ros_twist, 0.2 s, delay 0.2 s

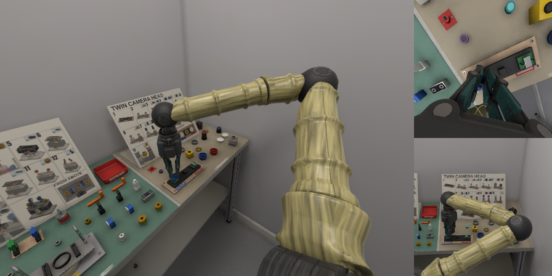R 563 -278 62, -1 -1 -100, -52 -85 1, 12. Base. Head -41 31. Camera 118 -61 492, 64 -57 -51, -66 -75 0

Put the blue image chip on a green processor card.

twist: {linear: {x: -0.003, y: -0.003, z: -0.011}, angular: {x: 0.00, y: 0.00, z: 0.00}}
gripper: {position: 0.007}
cmd_vel: {linear: {x: 0.000, y: 0.000}, angular: {z: 0.00}}
head: {pan: 0.00, tilt: 0.00}
